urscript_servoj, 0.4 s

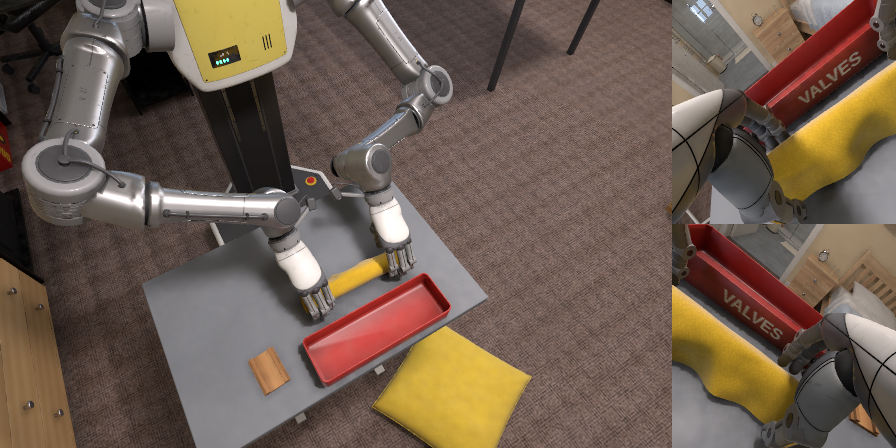R joints 81 43 -98 102 -144 60 -83, 629 -91 32, 9 1 -100, 100 5 9, 65, tips 12 11 134, 25 92 135, 7 92 135, -11 93 132. L joints 37 32 -57 110 9 -81 68, 629 92 30, 9 0 -100, -99 5 -9, 66, tips 12 -10 134, 25 -92 136, 6 -92 135, -11 -92 131. Torso joints 708. Base. Camera 990 -198 891, -49 23 -84, 48 88 -4
servoj([1.4216, 0.7475, -1.7029, 1.7744, -2.5107, 1.0457, -1.4472]) # right
rq_move(95) # right
set_thumb([0.012, 0.011, 0.134]) # right
set_index([0.025, 0.092, 0.135]) # right
set_middle([0.007, 0.092, 0.135]) # right
set_ring([-0.011, 0.093, 0.132]) # right
servoj([0.6393, 0.5647, -1.0024, 1.9203, 0.1645, -1.4123, 1.1824]) # left
rq_move(93) # left
set_thumb([0.012, -0.010, 0.134]) # left
set_index([0.025, -0.092, 0.136]) # left
set_middle([0.006, -0.092, 0.135]) # left
set_ring([-0.011, -0.092, 0.131]) # left
set_torso([0.708])
set_base([0.000, 0.000, 0.0000])

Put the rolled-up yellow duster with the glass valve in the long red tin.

servoj([1.4042, 0.7373, -1.7062, 1.7638, -2.5335, 1.0419, -1.4372]) # right
set_thumb([0.012, 0.010, 0.134]) # right
servoj([0.6263, 0.5591, -1.0087, 1.9038, 0.1470, -1.3908, 1.1856]) # left
set_thumb([0.012, -0.009, 0.134]) # left
set_middle([0.007, -0.092, 0.135]) # left
set_base([0.000, 0.000, 0.0004])
